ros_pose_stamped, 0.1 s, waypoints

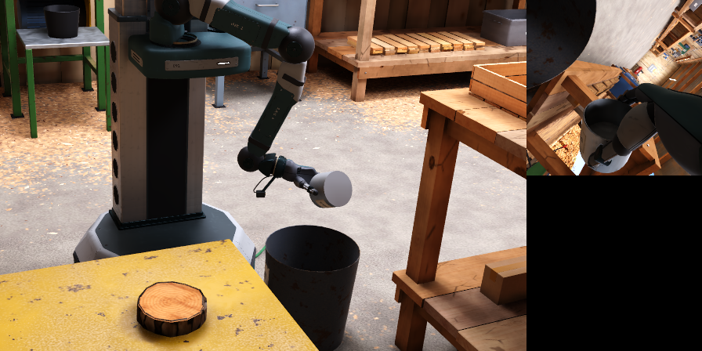R 336 362 -7, 94 34 -9, -35 92 -17, 96, tips 15 -9 124, 21 106 123, 4 100 127. Camera 2002 -635 875, -83 39 -40, 41 91 6
pose: {position: {x: 0.3365, y: 0.3619, z: -0.0075}, orientation: {x: -0.188, y: 0.714, z: 0.061, w: 0.672}}
gripper: {position: 0.0960}
thumb: {thumb_x: 0.0154, thumb_y: -0.0085, thumb_z: 0.1237}
index: {index_x: 0.0206, index_y: 0.1059, index_z: 0.1233}
middle: {middle_x: 0.0043, middle_y: 0.1001, middle_z: 0.1267}

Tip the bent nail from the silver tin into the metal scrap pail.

pose: {position: {x: 0.3371, y: 0.3624, z: -0.0170}, orientation: {x: -0.214, y: 0.675, z: 0.039, w: 0.705}}
gripper: {position: 0.0819}
thumb: {thumb_x: 0.0142, thumb_y: 0.0124, thumb_z: 0.1267}
index: {index_x: 0.0190, index_y: 0.0936, index_z: 0.1264}
middle: {middle_x: 0.0053, middle_y: 0.0882, middle_z: 0.1269}
